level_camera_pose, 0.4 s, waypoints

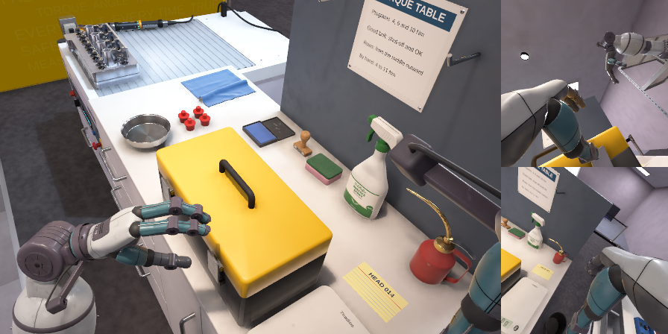R 239 316 151, 0 100 0, 84 0 54, 119, tips 21 -13 152, 30 130 154, 6 130 155. L -74 526 366, 95 31 6, -31 95 -2, 91, tips 21 -3 153, 30 -114 155, 6 -114 155. Camera 736, 4 68 73, 100 -6 0
R560579288500600500584500554119t500500500i500500500m500500500 L481632342595531506469595498091t500500500i500500500m500500500

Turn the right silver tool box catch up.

L465622337595531507469595498119t500516499i500487500m500483500
